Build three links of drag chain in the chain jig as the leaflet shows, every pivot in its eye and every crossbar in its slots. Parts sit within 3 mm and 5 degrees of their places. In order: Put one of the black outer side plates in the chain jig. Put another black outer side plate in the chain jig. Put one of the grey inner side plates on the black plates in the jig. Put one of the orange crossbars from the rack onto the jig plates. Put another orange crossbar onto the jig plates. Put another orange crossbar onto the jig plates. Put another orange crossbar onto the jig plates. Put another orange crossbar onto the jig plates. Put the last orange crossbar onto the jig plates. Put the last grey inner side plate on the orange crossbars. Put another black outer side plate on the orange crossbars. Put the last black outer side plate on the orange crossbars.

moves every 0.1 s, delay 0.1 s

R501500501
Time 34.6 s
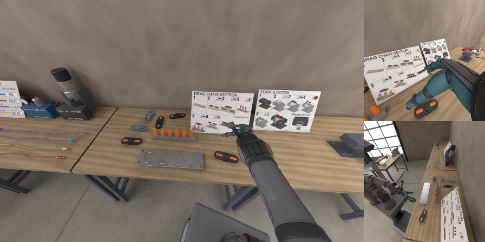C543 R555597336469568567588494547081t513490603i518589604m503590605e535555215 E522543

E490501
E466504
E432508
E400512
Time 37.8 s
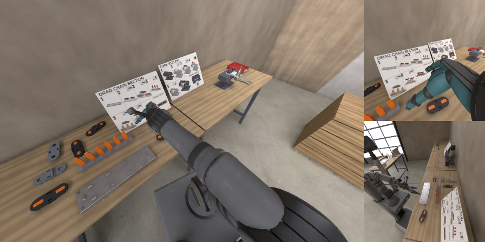C549 R456595342430568522525494597060t513489603i513588604m505536562e534553246 E474549

B508560523
B509564524
B509567526
B509569527
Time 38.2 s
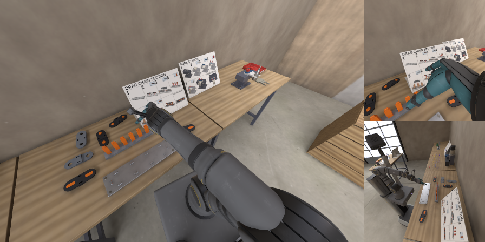C549 R456595342430568522525494597060t513489603i513588604m505536562e536553247 E474549

B510570527
B510570526
B509568526
B509565525
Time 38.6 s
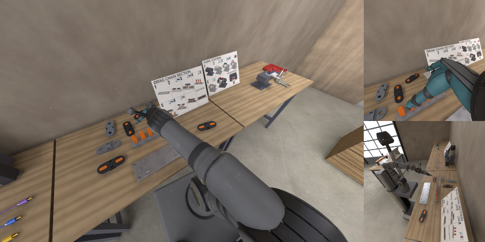C549 R456595342430568522525494597060t513489603i513588604m505536562e536553247 E474549

B509561523
B508556521
B507549519
B506542516
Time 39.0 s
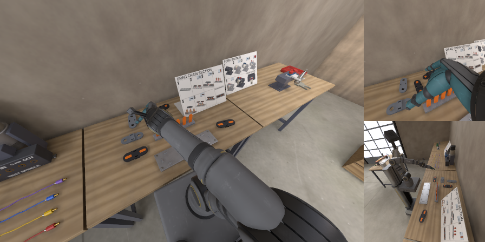C549 R456595342430568522525494597060t513489603i513588604m505536562e535553247 E474549

B505534513
B504525510
B503516506
hold
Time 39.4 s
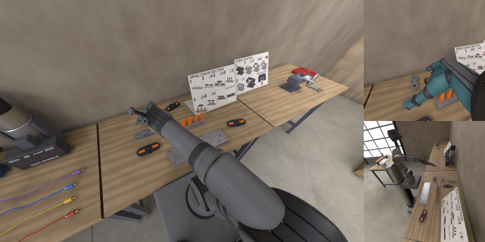C549 R457595342430568523525494597060t513489603i513588604m505536562e533553246 E474549

hold
hold
hold
hold
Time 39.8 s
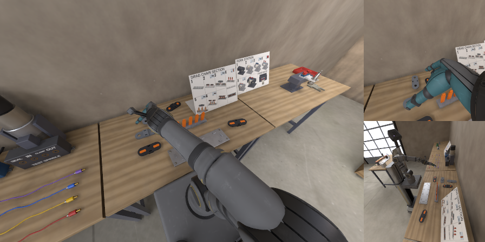C549 R456595342430568522525494597060t513489603i513588604m505536562e532553246 E474549

hold
hold
R504511519t500505501i500495501
R507522537500501500500
R510531551t500505501i500495501
